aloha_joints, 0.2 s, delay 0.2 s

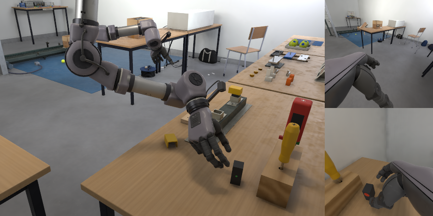R joints -15 19 87 -36 -73 154, 341 -546 77, 54 -35 -77, -54 -84 0, 55, tips 15 12 124, 24 84 126, 5 81 125, -11 40 66, -27 37 59. L joints -21 5 120 139 78 -58, 360 327 103, 60 12 -79, 24 -97 4, 96, tips 15 12 123, 26 -105 124, 5 -106 125, -16 -106 122, -40 -102 103. Torso joints 588. Base. Camera 69 -1065 475, 17 89 -43, 98 -18 2
[-0.373, 0.088, 2.092, 2.433, 1.363, -1.013, 1.00, 0.015, 0.012, 0.123, 0.026, -0.105, 0.124, 0.005, -0.106, 0.125, -0.016, -0.106, 0.122, -0.040, -0.102, 0.103, -0.265, 0.327, 1.527, -0.631, -1.272, 2.684, 0.58, 0.015, 0.012, 0.124, 0.024, 0.084, 0.126, 0.005, 0.081, 0.125, -0.011, 0.040, 0.066, -0.027, 0.037, 0.059, 0.588, 0.000, 0.000, 0.000]

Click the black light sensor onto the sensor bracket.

[-0.373, 0.087, 2.092, 2.432, 1.362, -1.012, 1.00, 0.015, 0.012, 0.123, 0.026, -0.105, 0.124, 0.005, -0.106, 0.125, -0.016, -0.106, 0.122, -0.040, -0.102, 0.103, -0.268, 0.329, 1.521, -0.626, -1.263, 2.686, 0.37, 0.016, 0.030, 0.123, 0.024, 0.074, 0.125, 0.005, 0.072, 0.123, -0.011, 0.040, 0.064, -0.027, 0.037, 0.058, 0.588, 0.000, 0.000, 0.000]
